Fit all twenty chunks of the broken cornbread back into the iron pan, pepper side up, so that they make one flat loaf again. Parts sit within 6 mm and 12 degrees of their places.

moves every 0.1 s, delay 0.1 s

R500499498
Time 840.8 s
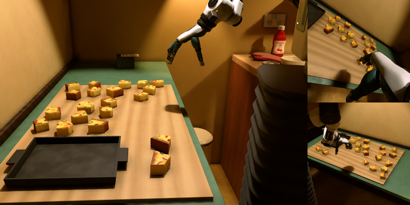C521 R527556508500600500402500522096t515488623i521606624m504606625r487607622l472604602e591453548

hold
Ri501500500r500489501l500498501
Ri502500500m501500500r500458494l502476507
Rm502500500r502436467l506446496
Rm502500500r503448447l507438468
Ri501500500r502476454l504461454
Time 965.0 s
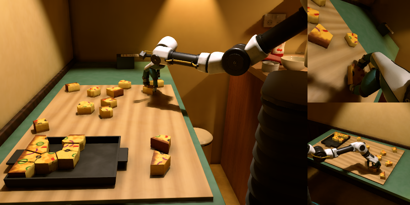C521 R494597559500600500451500587052t515513624i523580625m506580625r490540562l479539556e569549488

R499468494500496500500r500500497l500500498
R496472487500489500500
R492483477500480500500r500501497l500501498
R490494469500472500500
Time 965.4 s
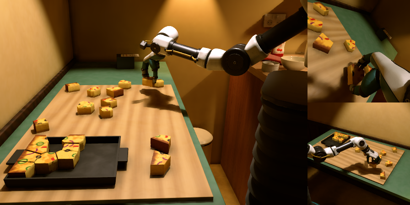C521 R492585556500600500441500580052t515512624i524579625m507580625r490540559l479540553e570550487

R488498465500469500500
R487497464500468500500r499501499l500501499
R487498464500468500500
R489498469500472500500
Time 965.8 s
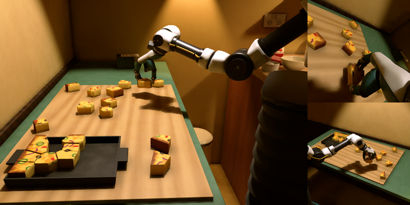C521 R488584543500600500414500551052t515512624i524579625m507580625r490541557l479541552e571552484

R492498477499479500500m499495499r500502499
R496497486499488500500
R499498495500495501500
hold
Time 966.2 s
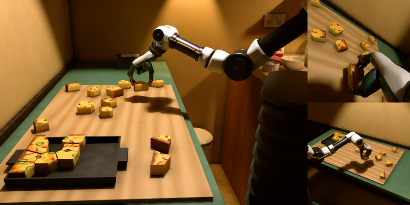C521 R484584533500600500402500522052t515512624i524579625m506580625r490543556l478542551e570552483

hold
hold
R500498498 B500500502
B499500509
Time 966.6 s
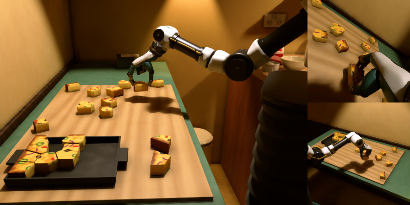C521 R484584533500600500402499521052t515512624i524579625m506580625r490543556l478542551e570552483

B499499520
B499499531
B498499540
B497499549
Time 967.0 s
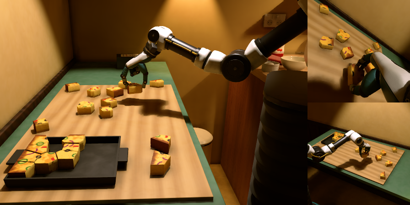C521 R477584525499600500401499514052t515512624i524579625m506580625r490543556l478542551e567552481

B497499558
B497499565
B496498571
B496498574
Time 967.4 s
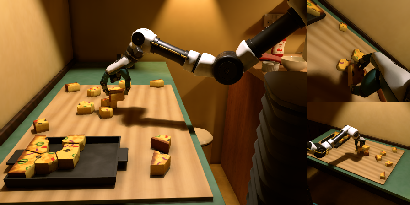C521 R460584500500600500400500496052t515512624i524579625m506580625r490543556l478542551e557552474

B496498579
B496498580
B496498581
B496499578
